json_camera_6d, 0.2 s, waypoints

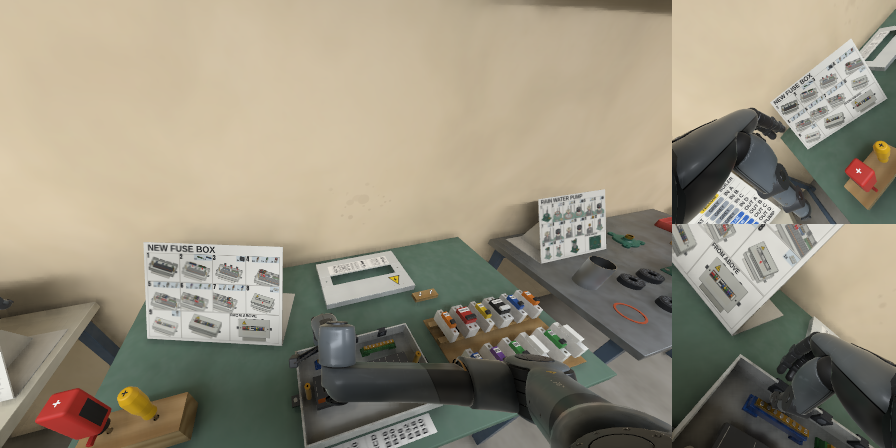R -41 339 633, -1 83 56, -25 -54 80, 27, tips 17 25 123, 25 69 124, 6 68 125, -13 40 66. L -545 158 307, 0 83 56, -1 56 -83, 96, tips 17 13 122, 29 -106 123, 6 -107 125, -18 -107 121. Base. Head -14 34. Camera 1527, 0 -83 -56
{"right": {"position": [-0.041, 0.339, 0.633], "rotation": [-0.969, 0.134, -0.209, -0.249, -0.544, 0.801], "gripper": 0.027, "thumb": [0.017, 0.025, 0.123], "index": [0.025, 0.069, 0.124], "middle": [0.006, 0.068, 0.125], "ring": [-0.013, 0.040, 0.066]}, "left": {"position": [-0.545, 0.158, 0.307], "rotation": [1.000, 0.006, -0.008, -0.010, 0.563, -0.826], "gripper": 0.096, "thumb": [0.017, 0.013, 0.122], "index": [0.029, -0.106, 0.123], "middle": [0.006, -0.107, 0.125], "ring": [-0.018, -0.107, 0.121]}, "base": [0.000, 0.000, 0.000], "head": [-0.250, 0.599]}

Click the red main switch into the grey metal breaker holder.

{"right": {"position": [-0.041, 0.318, 0.619], "rotation": [-0.969, 0.135, -0.208, -0.247, -0.544, 0.802], "gripper": 0.028, "thumb": [0.017, 0.024, 0.123], "index": [0.026, 0.069, 0.124], "middle": [0.006, 0.068, 0.124], "ring": [-0.013, 0.040, 0.066]}, "left": {"position": [-0.545, 0.158, 0.307], "rotation": [1.000, 0.006, -0.008, -0.010, 0.563, -0.826], "gripper": 0.096, "thumb": [0.017, 0.013, 0.122], "index": [0.029, -0.106, 0.123], "middle": [0.006, -0.107, 0.125], "ring": [-0.018, -0.107, 0.121]}, "base": [0.000, 0.000, 0.000], "head": [-0.251, 0.598]}
